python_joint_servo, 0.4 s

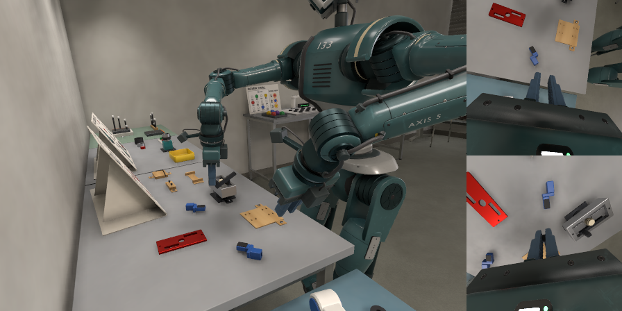R joints 84 3 -102 76 -98 86 88, 464 15 118, 4 -17 -98, -22 -96 16, 7. L joints 58 88 -78 111 117 -56 109, 369 324 156, 11 -57 -82, -98 -20 1, 16. Torso joints 476. Base. Camera 584 782 421, -23 -93 -28, -96 26 -7
right.servo_j([1.458, 0.051, -1.774, 1.330, -1.716, 1.497, 1.529])
right.gripper.move(0.007)
left.servo_j([1.017, 1.536, -1.354, 1.930, 2.042, -0.980, 1.910])
left.gripper.move(0.016)
torso.move(0.476)
base.move(0.000, 0.000, 0.000)

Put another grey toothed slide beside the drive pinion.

right.servo_j([1.501, 0.079, -1.865, 1.427, -1.779, 1.687, 2.219])
right.gripper.move(0.000)
left.servo_j([1.013, 1.533, -1.357, 1.927, 2.040, -0.976, 1.908])
torso.move(0.478)
